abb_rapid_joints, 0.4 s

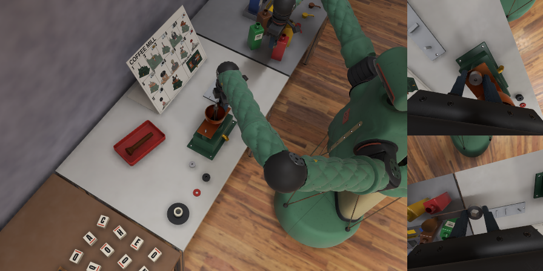R joints 116 67 -84 130 -62 106 -91, 509 -303 241, 0 0 -100, 38 93 0, 34. L joints 128 25 -117 108 120 -73 93, 688 2 141, 0 0 -100, -39 92 0, 36. Torso joints 480. Camera 691 897 1384, 4 -51 -86, -99 -15 4
T_ROB_R: MoveAbsJ [116.4,67.2,-83.9,130.2,-62.1,105.7,-90.6], vmax, fine, tool0;
T_ROB_R: g_MoveTo 33.5;
T_ROB_L: MoveAbsJ [127.7,25.4,-117.3,107.9,120.0,-72.8,92.5], vmax, fine, tool0;
T_ROB_L: g_MoveTo 36.1;
Set_torso [479.9];

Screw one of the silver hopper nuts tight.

T_ROB_R: MoveAbsJ [116.5,67.2,-83.9,130.1,-62.1,105.9,-90.6], vmax, fine, tool0;
T_ROB_R: g_MoveTo 0.4;
T_ROB_L: MoveAbsJ [128.2,25.1,-117.9,107.8,120.5,-72.5,96.9], vmax, fine, tool0;
